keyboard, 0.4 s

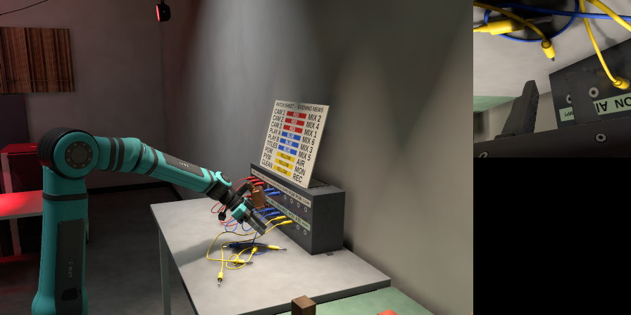R 86 526 1274, 71 69 -14, 19 0 98, 32. Camera 604, 0 20 98, 100 1 0

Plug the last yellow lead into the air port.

> d25 f44 s4
